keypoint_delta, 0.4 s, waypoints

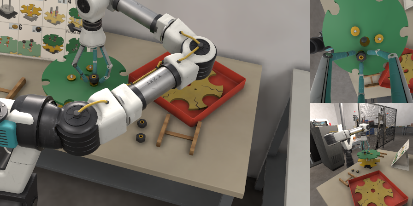R -145 939 1114, 0 100 -1, 85 1 52, 43, tips 0 -28 199, 24 14 199, -24 14 199. Base. Camera 1140, 5 68 73, 100 -7 0

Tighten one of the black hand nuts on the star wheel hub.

R500500500560500481440500518t500504500i495497500m504498500 B500500500
